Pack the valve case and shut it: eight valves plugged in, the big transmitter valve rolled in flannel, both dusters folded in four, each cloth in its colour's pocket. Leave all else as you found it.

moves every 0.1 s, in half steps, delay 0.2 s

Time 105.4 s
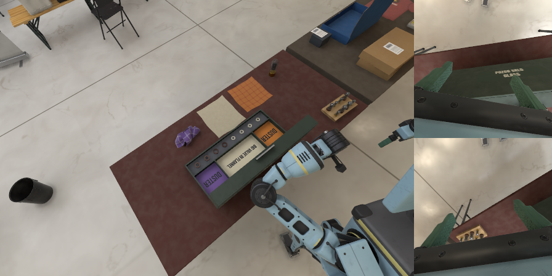C563 R690715348500600502404500472110e758698347 L596716326500600502404500472110e537697290

R500476502498500500500e503468480 L500478502498500500500e511474486
R499488504e503476482 Le510484488
R499504504498500500500e501494492 L499504504498500500500
R500508502498500500500e500504500 L500508502498500500500
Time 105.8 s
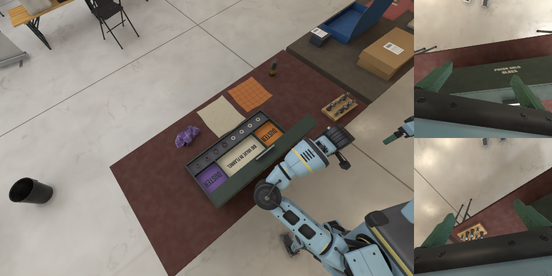C563 R690708348500600501404500472110e758690343 L596710327500600501404500472110e539690287

hold
hold
hold
B501500501
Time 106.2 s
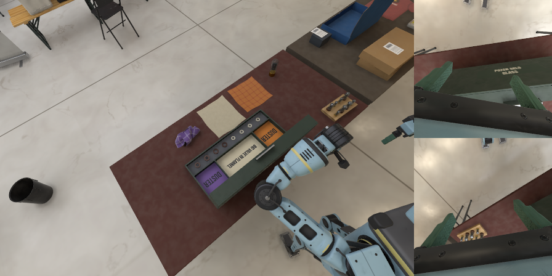C563 R690710349500600500404500472110e759690342 L596711327500600500404500472110e540690286

B506501508
L500498502 B515502519
B524504532
B533506543
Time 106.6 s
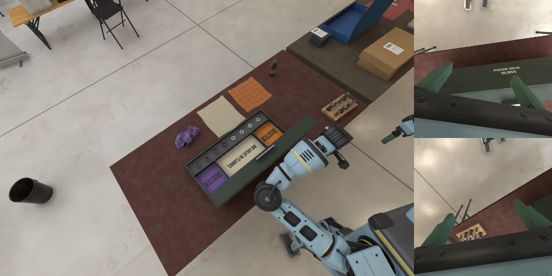C563 R688709350500600500404500471110e757689344 L595711327500600500404500471110e539690286

B541508552
B547510561
B552511568
B556512574
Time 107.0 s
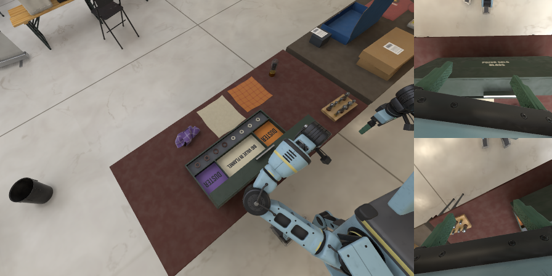C563 R666710366500600500409500458110e738689366 L576711331500600500409500458110e528690283

B557512576
B558513577
R498498498 B558513577
B556512573
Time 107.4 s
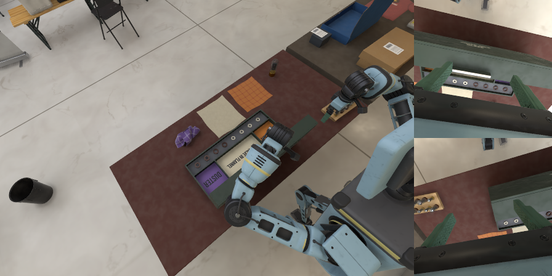C563 R625710385500600500421500439110e698689400 L546711330500600500421500439110e511690273

B552511568
B546510561
B540508553
B533506545
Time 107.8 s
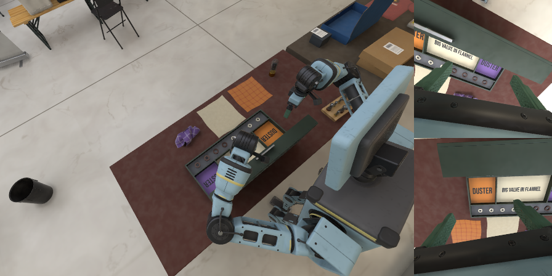C563 R583710394500600500436500423110e649689425 L517711324500600500436500423110e495690260

B525504533
B516503521
hold
hold
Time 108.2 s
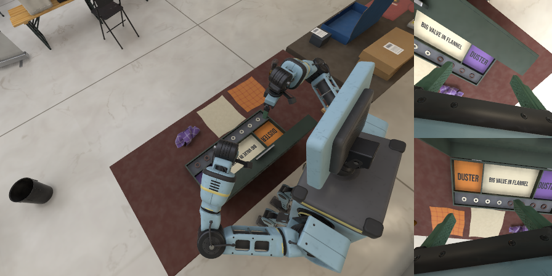C563 R558710395500600500446500416110e617689434 L502711317500600500446500416110e487690250

hold
hold
hold
hold
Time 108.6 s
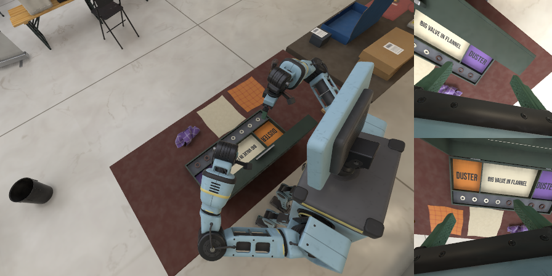C563 R558709394500600500446500416110e613689435 L503710316500600500447500415110e487690248

hold
hold
hold
hold
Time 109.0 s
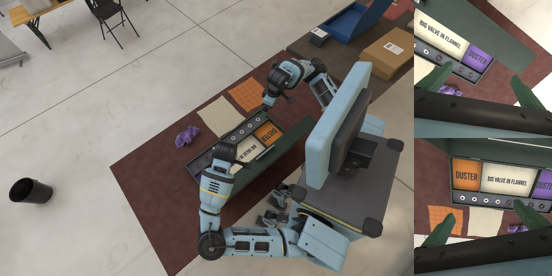C563 R558709394500600500447500416110e613689435 L502711316500600500447500415110e487690248

R509502520500506500500e525494506
R521504540500512500494e553486511
R536506563500518500500e577476511
R545508577500522500495e598476511
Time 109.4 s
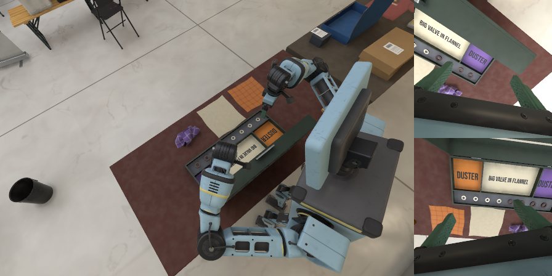C563 R560710399500600500443500418104e619688436 L502711316500600500447500415110e487690248

R552512584500526500500e601482505
R555514583500526500496e593500502
R557514579500528500500
R560518575500528500495
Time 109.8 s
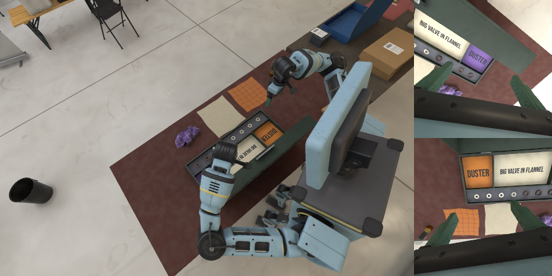C563 R570712416500600500429500430095e639685438 L502711316500600500447500415110e487689248

R564520574502528500500
R567520571502528500495
R569524567500530498500
R574526566500530498495
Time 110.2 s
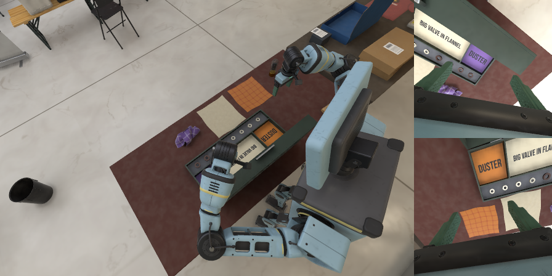C563 R582716430500600500417500444085e652689437 L502711316500600500447500415110e487690248

R576528564500530500500
R577528560500532500496
R578528554502532500500
R579530548502532498496
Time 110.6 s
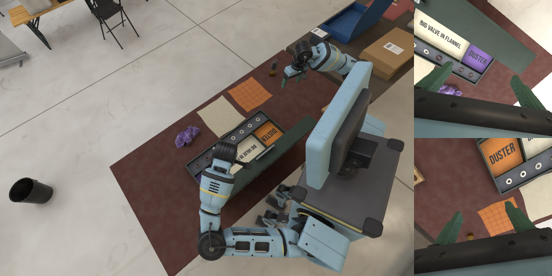C563 R598722445500600499407500464076e667694433 L502711316500600500447500415110e487690248

R583534539500532498500
R586538529500532500495e563522462
R587540523500530500500
R586540517500528500497
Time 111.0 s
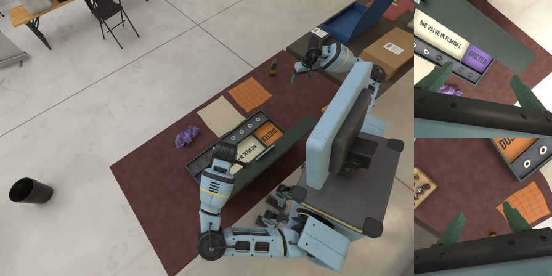C563 R616729454501600500401501488067e681698426 L502711316500600500447500415110e487690248

R587542511500528500500
R588542505502530500495
R587542499502530498500
R588544497500530498496e549498442
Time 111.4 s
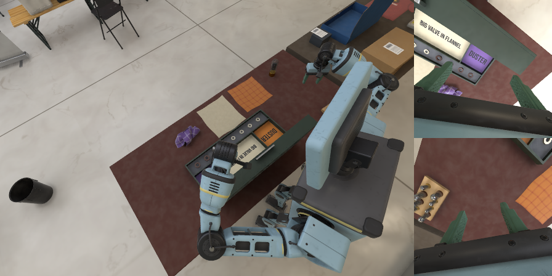C563 R635738458500600500401500510059e694702416 L502711316500600500447500415110e487690248

R586546495500530500500
R585548490500532500497
R582552484500532500500e537510437
R580554482500532500497e533514439
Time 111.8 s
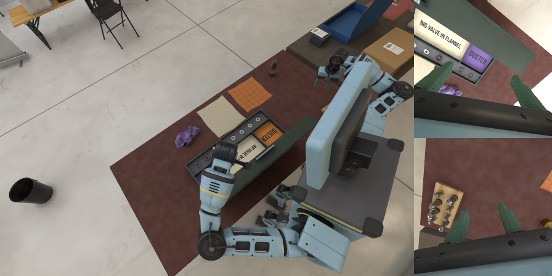C563 R654748457500600500406500533052e706703403 L502711316500600500447500415110e487689248

R579554477500532500500e529514438
R578554473500532500497e525512439
R577556469500532500500e523512437
R575556466500530500497e519516438
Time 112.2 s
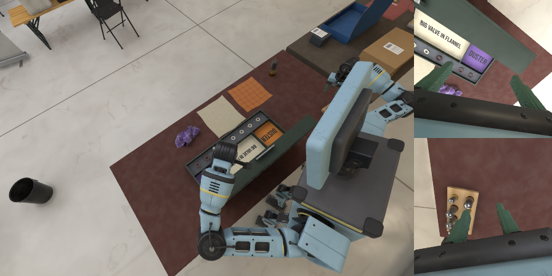C563 R672760453500600500416500555046e713705390 L502711316500600500447500415110e487689248

R572556462500530500500e517514438
R568552459500528498500e513512439
R553542465500522498500e510496453
R537532474500516500500e507480471
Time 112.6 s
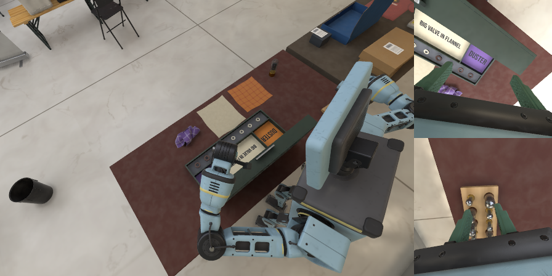C563 R690773444500600500433500574043e718709373 L502710316500600500447500415110e487689248

R519516487e504482487
R507504495500504500503
R502500500
R500500500500500500496
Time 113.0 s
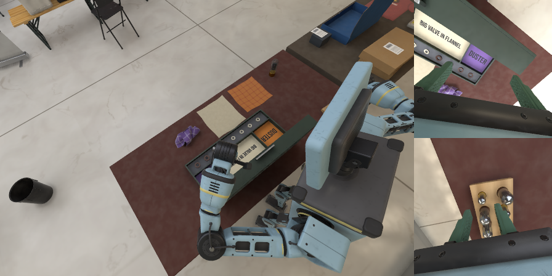C563 R695778440500600500439500579043e719706369 L502711316500600500447500415110e487690249

hold
hold
hold
Re501488504
R500500502e500466510
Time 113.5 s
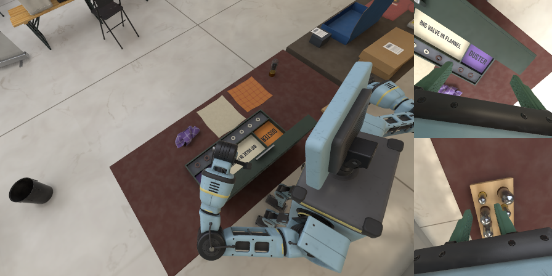C563 R695778440500600500439500579042e719706369 L502711316500600500447500415110e487690249

Re499450516
R500500500e497448516
Re495448517
Re493448519
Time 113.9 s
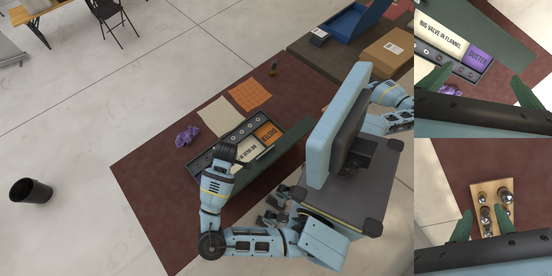C563 R695778441500600500439500579042e719700371 L502711316500600500447500415110e487690249

Re491454517
hold
hold
hold
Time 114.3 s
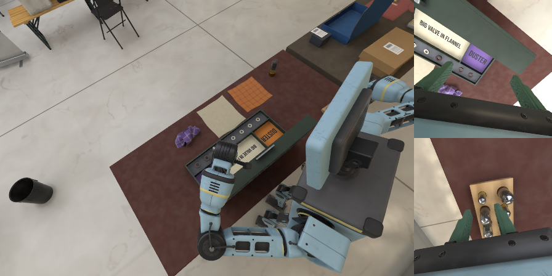C563 R695778440500600500439500579042e718689375 L502711316500600500447500415110e487689248

hold
hold
R500514500
R502528500
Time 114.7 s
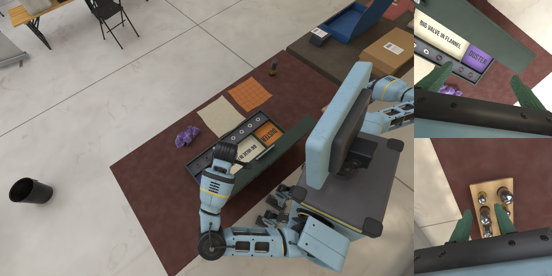C563 R695778440500600500439500579042e717688375 L502711316500600500447500415110e487690249

R502544500
R502556500
R502562500
R502560500
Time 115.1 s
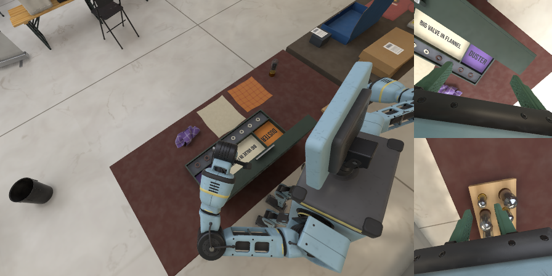C563 R695785440500600500439500579042e717690377 L502711316500600500447500415110e487690249

R502548500e498526514
R500534498
R500518498
hold
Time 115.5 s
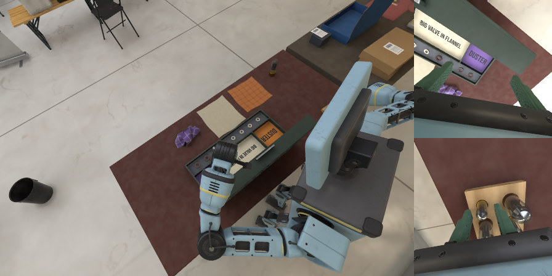C563 R695797441500600500439500579042e716695382 L502711316500600500447500415110e487690249

hold
hold
R500500500500500500495
hold
R500500500500500500495
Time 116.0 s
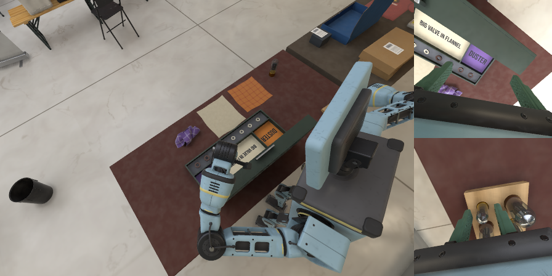C563 R695798440500600500439500579042e716697382 L502711316500600500447500415110e487690249

hold
R500500500500500500495
hold
R500500500500500500495
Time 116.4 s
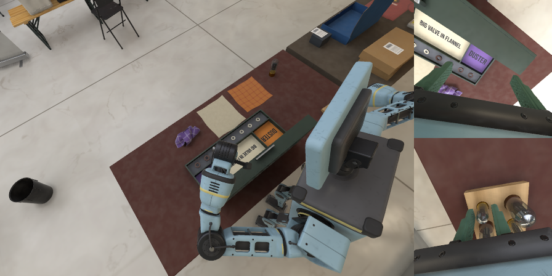C563 R695798440500600500439500579032e716697382 L502711316500600500447500415110e487690249

hold
R500500500500500500495
hold
hold
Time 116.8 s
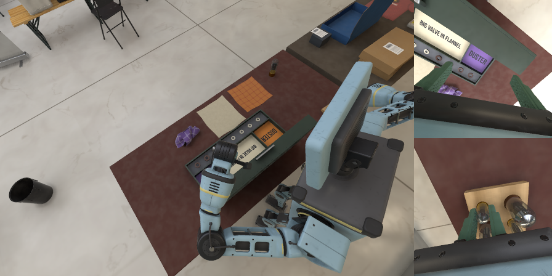C563 R695798440500600500439500579021e716697382 L502711316500600500447500415110e487690249

R500500500500500500495
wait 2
R500488502
R500474502
R500460498
R498448498500498500500e505478481
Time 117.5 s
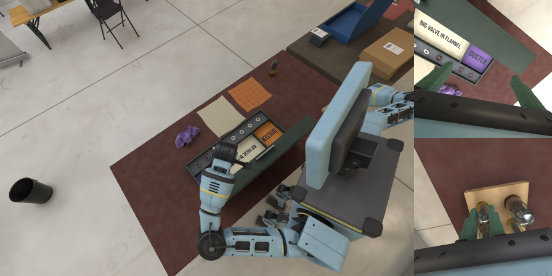C563 R695797441500600500439500579020e716696382 L502711316500600500447500415110e487690249

R487428502500494500500e503472480
R474416508500488500500e500468486
R457426511500482500500e496472499
R445442515500478500500e493482515
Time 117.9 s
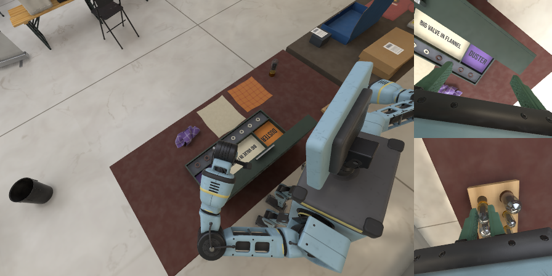C563 R694785441500600500437500578020e717691378 L502710316500600500447500415110e487689248

R434462519498472500500e488492532
R427476524498468500500e486500544
R418484528500466500500e480506553
R411486531500466500500e477508561
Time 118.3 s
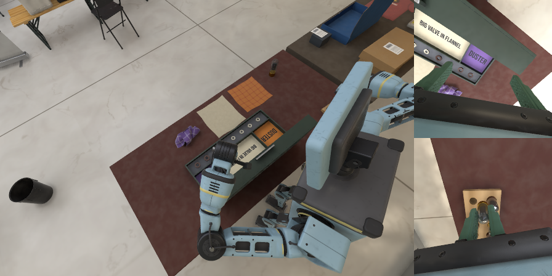C563 R683772444500600500425500567020e716686381 L502711316500600500447500415110e487689248

R407490530500466500500e472512566
R405490530500468502500e468514567
R408492527500468502500e462516566
R408494525500466500500e460516564
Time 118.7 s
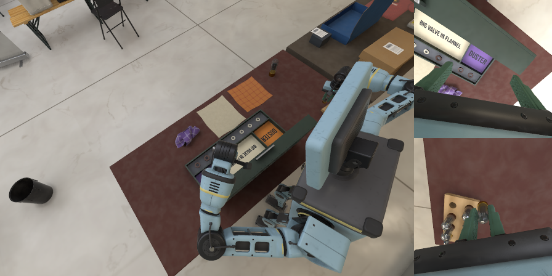C563 R662769450501600500410501543020e709689398 L502710316500600500447500415110e487689248

R411496519502466500500e459518560
R414498513502468500500e458518556
R415502508500466500500
R416502504500466500500
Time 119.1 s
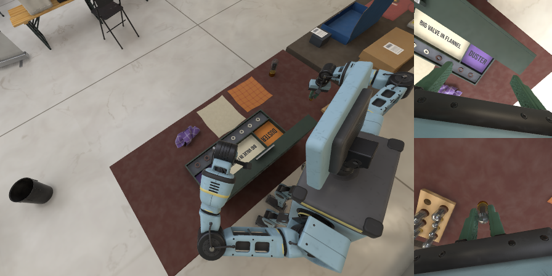C563 R644768455500600500402500522020e702692408 L502710316500600500447500415110e487689248

R414502501500468500500
R416502502500468500500
R417504500500466502500
R419504496500468502500
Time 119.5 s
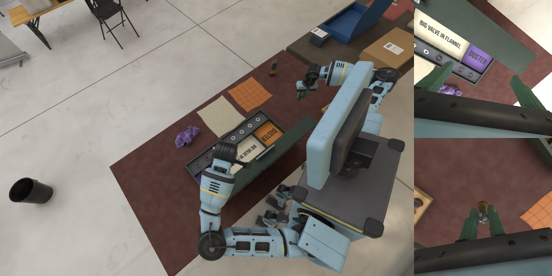C563 R626768456501600500400501497020e691695419 L502711316500600500447500415110e487689248

R434504495500474500500
R454504494500480500500
R476502496
hold
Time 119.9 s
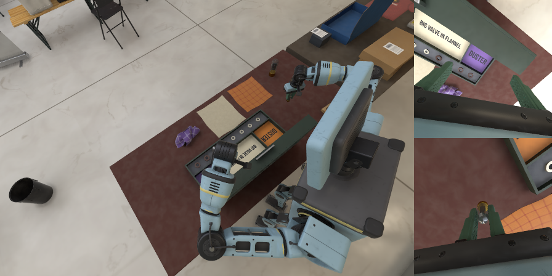C563 R609769455500600500403500474020e680699427 L502711316500600500447500415110e487689248

hold
hold
R481502493500496500500
R460504487500490500500
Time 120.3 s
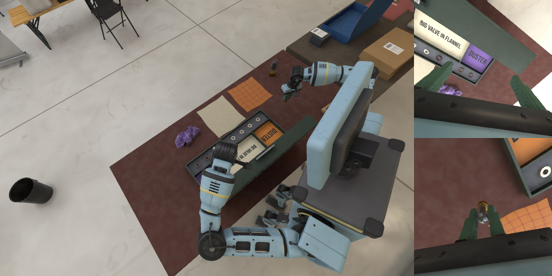C563 R606769455500600500405500470020e677700429 L502711316500600500447500415110e487689248

R435510478500486498500
R419514474500482500500
R414520471500480500500
R416526467500480500500
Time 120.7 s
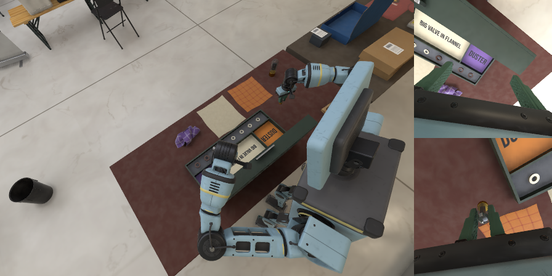C563 R596771451500600500407500462020e671702432 L502711316500600500447500415110e487689248

R419530465500480500500
R419534465500480500500e424520515
R421538464500482502500e423520511
R427540465502486502500e428522506
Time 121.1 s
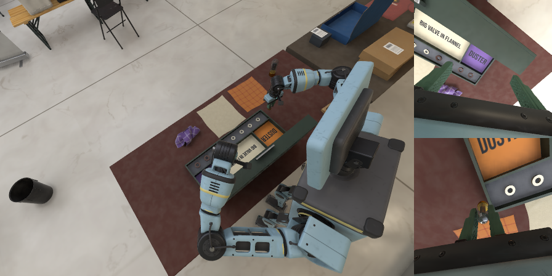C563 R578777444501600500414500449020e655707437 L502711316500600500447500415110e487689248

R444548472502488500500
R465550482500490500500
R483542491
R496528497
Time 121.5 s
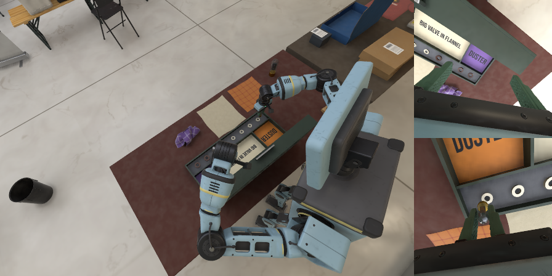C563 R564786437501600500420501440020e639712438 L502711316500600500447500415110e487689248

hold
hold
R500500500
hold
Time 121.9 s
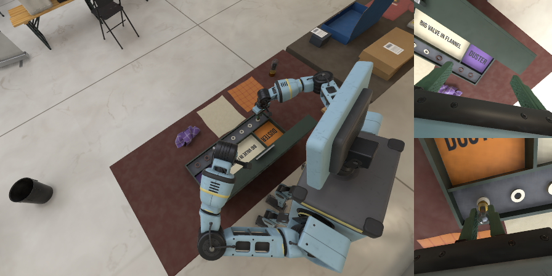C563 R562791436500600500421500439020e636715438 L502711316500600500447500415110e487689248

hold
R500504500
R500508500
R500508500
R500508500
R500508500
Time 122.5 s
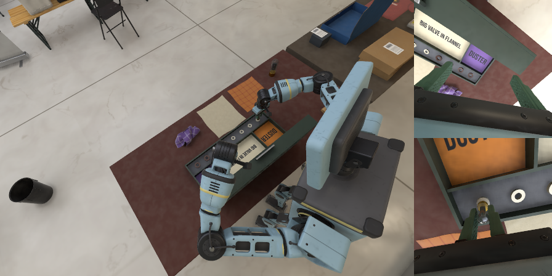C563 R562792436500600500421500439020e636715438 L502711316500600500447500415110e487689248

R500508500
R500506500
R500508500
R500510500
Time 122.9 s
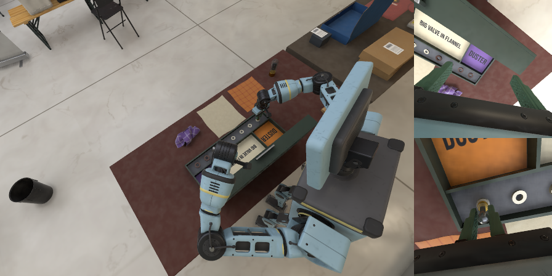C563 R562794436500600500421500439020e636716437 L502711316500600500447500415110e487689248

R500512500
hold
hold
hold
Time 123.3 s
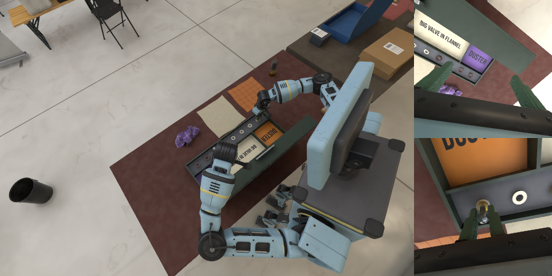C563 R562794436500600500421500439020e636716437 L502711316500600500447500415110e487689248

hold
R500508500
R500506500
R500502500
R498498502
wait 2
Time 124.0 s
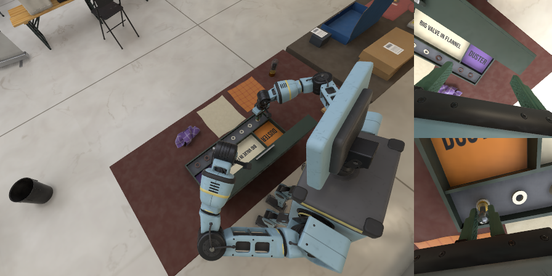C563 R562794436500600500421500439020e636716437 L502711316500600500447500415110e487690248

hold
hold
R498498502500500500516
hold
hold
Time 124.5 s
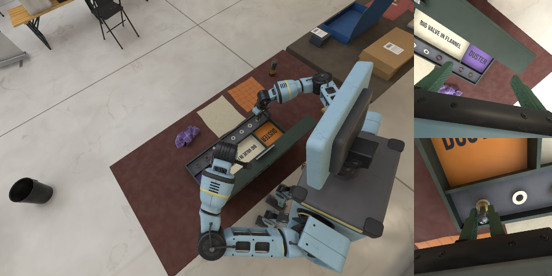C563 R562794436500600500421500439021e636716437 L502710316500600500447500415110e487689248

hold
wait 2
Re498492502
Re493480505
Re491472507
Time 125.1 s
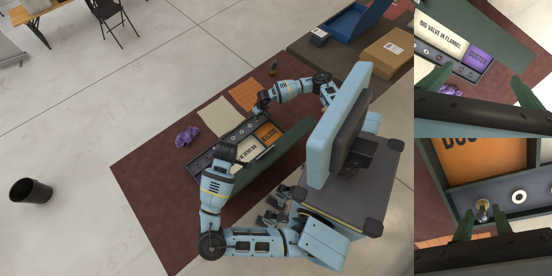C563 R562794436500600500421500439036e636716437 L502711316500600500447500415110e487689248

Re489470504
Re491470503
Re487468502
Re485470503
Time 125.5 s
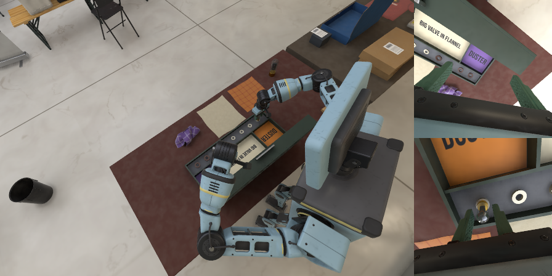C563 R562794436500600500421500439036e634709438 L502710316500600500447500415110e487689248

Re486468502
Re484470501
R500498500e484468499
Re486478500
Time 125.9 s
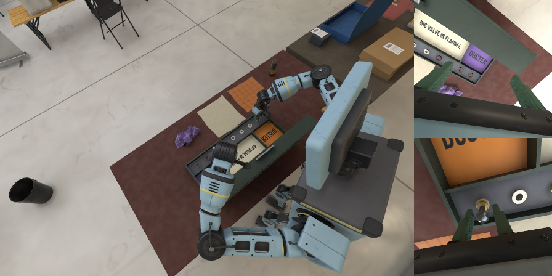C563 R562794436500600500421500439036e631704439 L502711316500600500447500415110e487690249

hold
hold
hold
hold
